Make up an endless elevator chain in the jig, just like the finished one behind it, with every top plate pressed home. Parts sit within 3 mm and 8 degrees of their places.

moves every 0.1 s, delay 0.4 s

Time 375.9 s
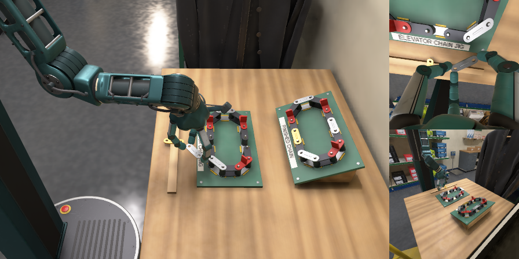C544 R498665410499600501461500408043t500486652i551530652m486508653e428608411

R521500510500515499500
R521500510500515499500
R520500510500514500500
R521500509500514500500
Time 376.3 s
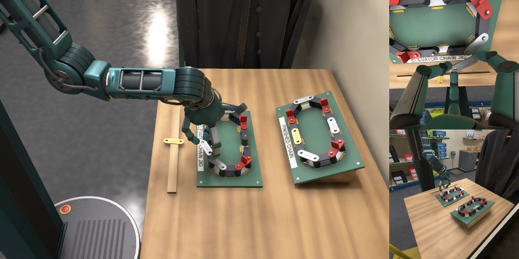C544 R508664414499600501442500419043t500486652i551530652m486508653e432606412

R522500509500514499500
R524499510500513499500
R525499511500510500500
R526500510500507500500
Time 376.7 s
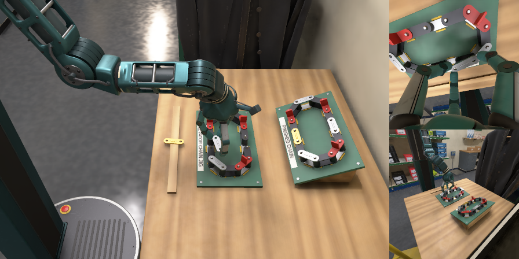C544 R517665418499600501426500433043t500486652i551530652m486508653e438604414

R526500510500505499500
R522501509500503499500
R517501508
R511502505
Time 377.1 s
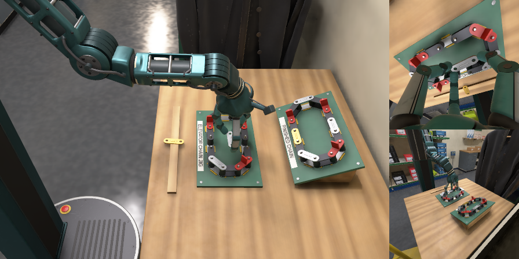C544 R527665422499600502415500447043t500486652i551530652m486508653e446599416

R507504503
R503505501
R501505500
R500505500
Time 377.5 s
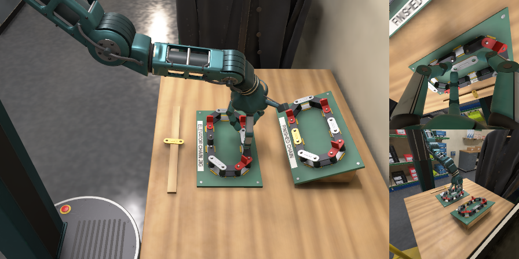C544 R536665426499600502413500450043t500487652i551530652m486508653e456591418

R500504500
hold
hold
hold
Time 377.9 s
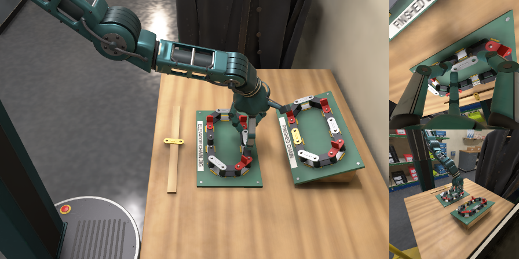C544 R537668426500600502413500450043t500487652i551530652m486508653e460588418

hold
hold
hold
hold
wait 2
